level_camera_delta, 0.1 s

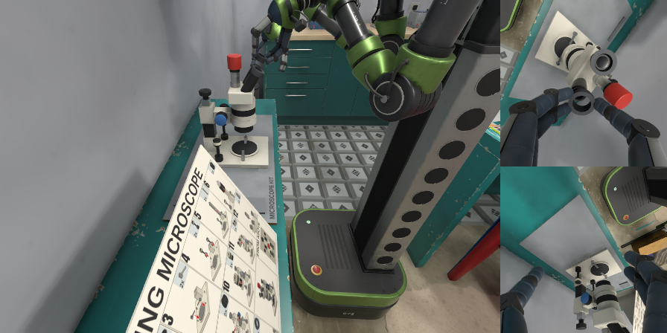R 61 258 958, -18 94 -29, 84 0 -54, 109, tips 0 -64 146, 12 62 147, -12 63 147. L 30 165 724, -51 86 3, -78 -44 -44, 26, tips 0 21 145, 12 -22 146, -12 -23 146. Base. Camera 1279, -1 62 79, 100 2 0

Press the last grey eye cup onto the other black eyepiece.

R500500500500500500501t500500500i500500500m500500500 L502504505501500501485t500490496i500510497m500510497 B500500500
